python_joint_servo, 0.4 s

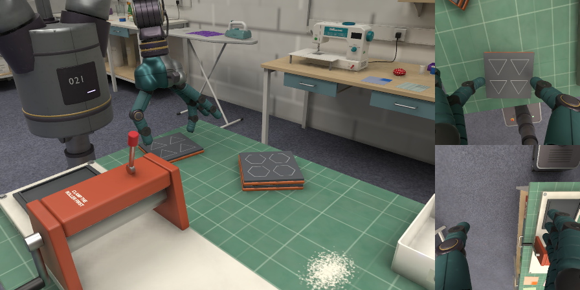R joints 33 29 2 84 -22 57 -111, 626 -631 269, 0 0 -100, 0 100 0, 202, tips 0 -119 232, 37 116 235, 0 116 235, -37 116 235. L joints -27 54 -23 117 -22 6 114, 624 61 39, 17 -2 -98, -19 -98 -1, 122, tips 0 77 232, 37 -164 207, 0 -74 235, -37 -164 207. Torso joints 292. Camera 1454 -533 486, -64 62 -45, 71 71 -3
right.servo_j([0.581, 0.512, 0.040, 1.472, -0.379, 1.001, -1.938])
right.gripper.move(0.202)
right.move_thumb(0.000, -0.119, 0.232)
right.move_index(0.037, 0.116, 0.235)
right.move_middle(0.000, 0.116, 0.235)
right.move_ring(-0.037, 0.116, 0.235)
left.servo_j([-0.477, 0.946, -0.393, 2.037, -0.383, 0.109, 1.985])
left.gripper.move(0.122)
left.move_thumb(0.000, 0.077, 0.232)
left.move_index(0.037, -0.164, 0.207)
left.move_middle(0.000, -0.074, 0.235)
left.move_ring(-0.037, -0.164, 0.207)
torso.move(0.292)

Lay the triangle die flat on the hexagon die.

left.servo_j([-0.478, 0.953, -0.395, 2.037, -0.380, 0.097, 1.985])
left.gripper.move(0.166)
left.move_thumb(0.000, 0.099, 0.232)
left.move_index(0.037, -0.165, 0.206)
left.move_middle(0.000, -0.095, 0.235)
